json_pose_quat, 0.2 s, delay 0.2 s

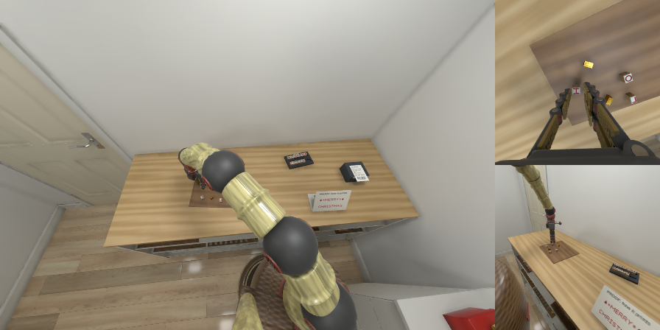R 417 606 920, -1 0 -100, -11 -99 0, 28. Base. Camera 45 219 1833, 53 14 -84, 26 -96 0
{"arm": {"position": [0.417, 0.606, 0.920], "rotation": [0.002, 0.998, -0.055, -0.002], "gripper": 0.028}, "base": [0.000, 0.000, 0.000]}

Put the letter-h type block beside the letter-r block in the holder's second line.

{"arm": {"position": [0.420, 0.611, 0.903], "rotation": [-0.003, 0.999, -0.047, 0.000]}}
